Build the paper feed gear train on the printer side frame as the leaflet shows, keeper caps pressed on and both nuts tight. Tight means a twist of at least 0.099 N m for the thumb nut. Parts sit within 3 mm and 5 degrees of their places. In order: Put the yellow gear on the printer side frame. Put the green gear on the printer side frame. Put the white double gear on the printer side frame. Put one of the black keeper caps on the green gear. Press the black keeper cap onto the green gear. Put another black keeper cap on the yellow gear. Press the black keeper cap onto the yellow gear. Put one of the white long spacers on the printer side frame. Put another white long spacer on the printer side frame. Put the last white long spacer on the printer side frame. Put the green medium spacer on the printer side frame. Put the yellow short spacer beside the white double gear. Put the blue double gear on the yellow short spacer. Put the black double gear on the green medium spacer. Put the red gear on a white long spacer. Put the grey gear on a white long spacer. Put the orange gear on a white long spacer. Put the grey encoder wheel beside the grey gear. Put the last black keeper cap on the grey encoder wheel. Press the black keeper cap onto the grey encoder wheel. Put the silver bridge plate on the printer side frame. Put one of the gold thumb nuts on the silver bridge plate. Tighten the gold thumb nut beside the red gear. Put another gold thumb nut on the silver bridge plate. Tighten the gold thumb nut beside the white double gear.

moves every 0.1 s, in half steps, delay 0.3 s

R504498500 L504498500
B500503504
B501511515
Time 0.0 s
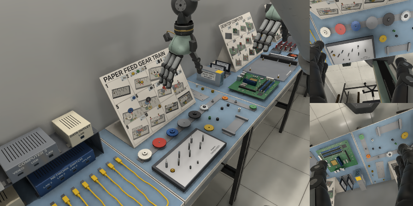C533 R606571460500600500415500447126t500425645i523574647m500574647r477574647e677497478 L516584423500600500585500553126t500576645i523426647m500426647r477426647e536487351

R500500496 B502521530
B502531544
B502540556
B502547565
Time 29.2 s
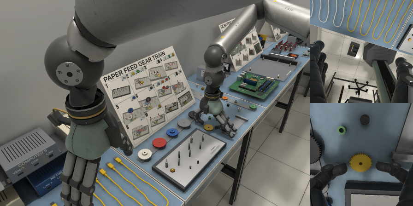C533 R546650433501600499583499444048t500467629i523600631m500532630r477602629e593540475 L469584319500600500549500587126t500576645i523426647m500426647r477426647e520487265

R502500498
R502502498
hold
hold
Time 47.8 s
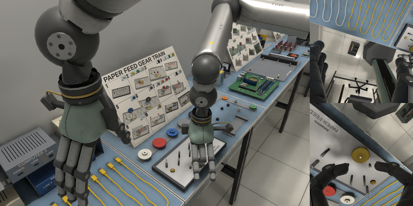C533 R526636380500600499502499400044t500468629i523602629m500530630r477601631e553532441 L469574319500600500549500587126t500576645i523426647m500426647r477426647e521477265

hold
L504496502
R504498502t500501500m500499500
R504496504
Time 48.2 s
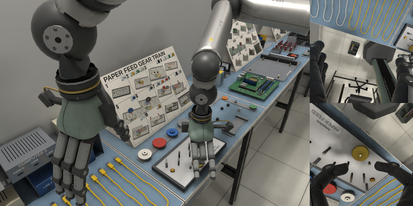C533 R526635379500600498502498400044t500468629i523602629m500530630r477601631e553531441 L468573319500600500549500587126t500576645i523426647m500426647r477426647e521475265

R504494508
R505490512
R507486518
R508484528
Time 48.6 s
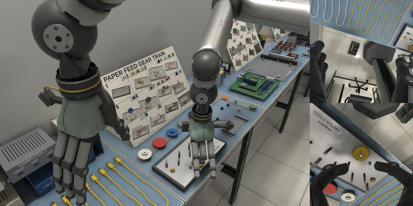C533 R526634380500600498502498400043t500469629i523602629m500529630r477601631e554531441 L469573319500600500549500587126t500576645i523426647m500426647r477426647e521475265

R510486533
R513490541
R513492549
R515494553500498500500
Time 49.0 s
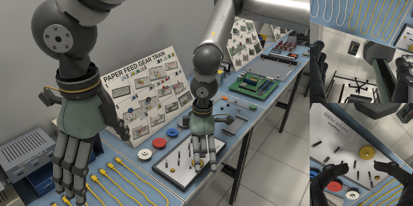C533 R527632384500600498502498400042t500469629i523602629m500529630r477601631e556529444 L469573319500600500549500587126t500576645i523426647m500426647r477426647e521475265

R516494559
R518494565500496500500e543488543
R520496571500494500500e549488543
R521498579500494500500e555492545
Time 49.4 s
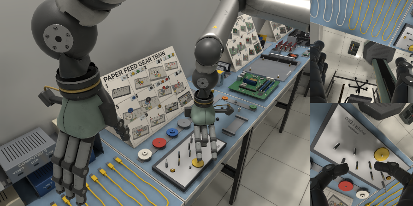C533 R530630395500600498503498400042t500469629i523602629m500529630r477601631e562528452 L469573319500600500549500587126t500576645i523426647m500426647r477426647e521475265

R523500581502494500500
R525500583502492500500
R529504584500492500500
R535504586500492500500
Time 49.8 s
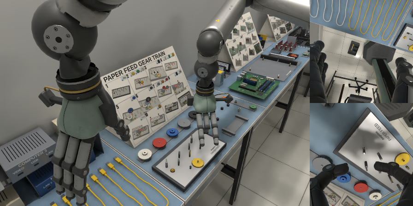C533 R534630413500600499507499400042t500469629i523602629m500529630r477601631e577525465 L469572319500600500549500587126t500576645i523426647m500426647r477426647e521476265

R543504583502490500500e572500538
R555502581502490500500e580498535
R565502574502490500500e586502533
R570504566500488500500e592506530
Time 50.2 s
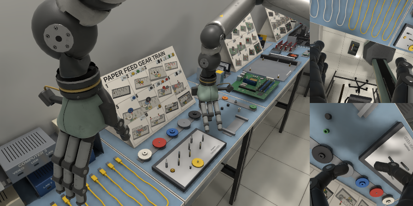C533 R541631431500600499514499401042t500469629i523602629m500529630r477601631e592526474 L469572319500600500549500587126t500576645i523426647m500426647r477426647e521476265

R574504558500488500500
R577506551502490500500
R581508547502490500500
R579508541502492500500
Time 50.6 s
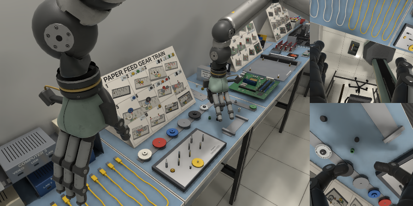C533 R556632446500600499522499403042t500469629i523602629m500529630r477601631e613527480 L469572319500600500549500587126t500576645i523426647m500426647r477426647e521475265

R578510535502492500500
R578510533500492500500
R574508533500494500500
R570508532502494500500
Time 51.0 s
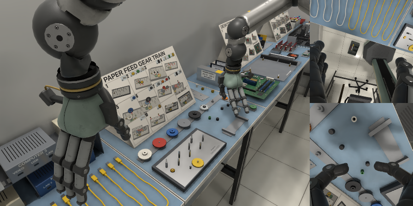C533 R571634455500600500528500404042t500469629i523602629m500529630r477601631e629531482 L469572319500600500549500587126t500576645i523426647m500426647r477426647e520476265

R566510530502496500500
R560510526500496500500
R554512523
R547514515
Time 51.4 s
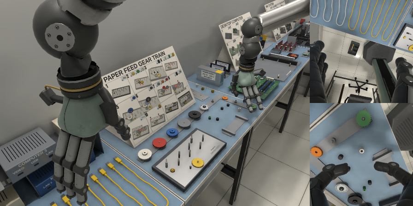C533 R588636463499600500533500406042t500469629i523602629m500529630r477601631e656541478 L469572319500600500549500587126t500576645i523426647m500426647r477426647e520476266

R541518508e535508486
R532522498
R524524493
R515522491502500500500
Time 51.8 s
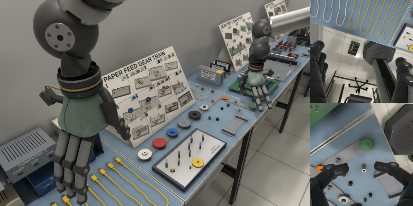C533 R598639466499600499535500406042t500469629i523602629m500529630r477601631e666546473 L469572319500600500549500587126t500576645i523426647m500426647r477426647e520476266

R511516491
R510510493
R506506496
hold
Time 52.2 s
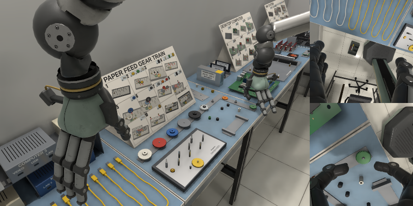C533 R603645465500600500535500406042t500469629i523602629m500529630r477601631e670547471 L469572319500600500549500587126t500576645i523426647m500426647r477426647e520475266

R502500498
hold
hold
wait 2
R500498496
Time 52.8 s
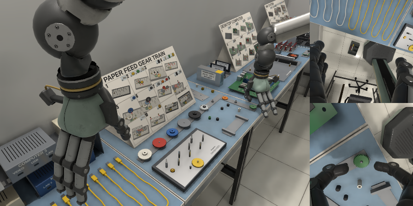C533 R603646465500600500535500406042t500469629i523602629m500529630r477601631e671547471 L469572319500600500549500587126t500576645i523426647m500426647r477426647e520475266

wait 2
R502500498
R502502498
R502506498
R502508498
R502510498
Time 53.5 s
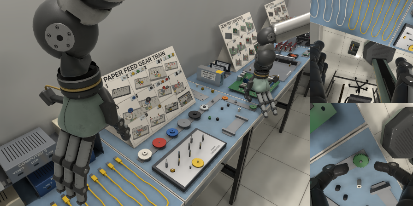C533 R603646464500600500535500406042t500469629i523602629m500529630r477601631e671547471 L469572319500600500549500587126t500576645i523426647m500426647r477426647e520475266

R502510498
R502508498500500498500
R502504498
hold
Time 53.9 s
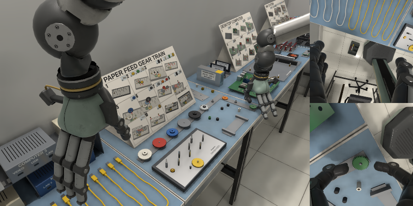C533 R603648464500600500535500406042t500469629i523602629m500529630r477601631e670547471 L469572319500600500549500587126t500576645i523426647m500426647r477426647e520475266

hold
hold
R500498498t500504500m500497500r500502498
Rt500506500m500495500
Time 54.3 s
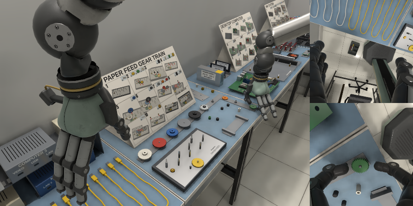C533 R604649464501600500535500406042t500469629i523602629m500529630r477601631e669546472 L469572319500600500549500587126t500576645i523426647m500426647r477426647e520475266

hold
Rm500495500
Rt500503500m500495500
Rm500495500
Rt500502500m500495500
